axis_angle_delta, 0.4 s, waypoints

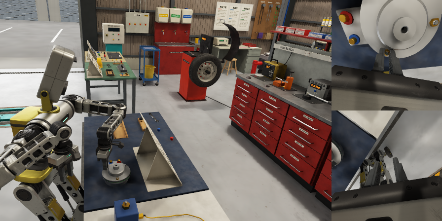R 263 -332 231, 0 0 -100, -35 -94 0, 29. L 335 -51 68, 0 0 -100, -1 -100 0, 12. Base. Camera 657 -1073 886, -2 91 -41, 100 5 6

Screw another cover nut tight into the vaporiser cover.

right position: 0.1 0.1 0.0; rotation: -0.51 -0.19 0.84 0.3
left position: 0.0 0.0 0.1; rotation: 0.00 0.00 -1.00 22.0; gripper: 0.7
base: 0.1 0.0 0.0
